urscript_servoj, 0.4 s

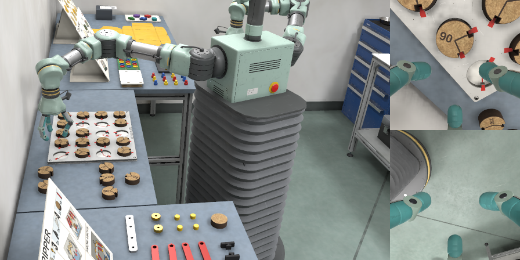R joints 115 49 -108 117 -106 101 -73, 432 -236 179, 0 0 -100, 27 -96 0, 59, tips 0 -38 147, 33 19 147, -33 19 146. L joints 95 38 96 82 -65 -98 -27, 205 720 79, 0 0 -100, -47 -88 0, 59, tips 0 37 146, 32 -19 146, -32 -19 146. Torso joints 330. Base. Camera -1297 1136 932, 73 -50 -47, -53 -84 8
servoj([2.0127, 0.8588, -1.8866, 2.0360, -1.8547, 1.7655, -1.2725]) # right
rq_move(149) # right
set_thumb([0.000, -0.038, 0.147]) # right
set_index([0.033, 0.019, 0.147]) # right
set_middle([-0.033, 0.019, 0.146]) # right
servoj([1.6610, 0.6590, 1.6763, 1.4347, -1.1393, -1.7072, -0.4790]) # left
rq_move(149) # left
set_thumb([0.000, 0.037, 0.146]) # left
set_index([0.032, -0.019, 0.146]) # left
set_middle([-0.032, -0.019, 0.146]) # left
set_torso([0.330])
set_base([0.000, 0.000, 0.0000])

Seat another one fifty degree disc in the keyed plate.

servoj([2.0123, 0.8583, -1.8871, 2.0348, -1.8549, 1.7656, -1.2734]) # right
set_index([0.032, 0.019, 0.146]) # right
set_middle([-0.032, 0.019, 0.146]) # right
servoj([1.6432, 0.8979, 1.6688, 1.2881, -1.1284, -1.7205, -0.5490]) # left
set_index([0.033, -0.019, 0.146]) # left
set_middle([-0.033, -0.019, 0.146]) # left
set_base([0.000, 0.000, -0.0003])
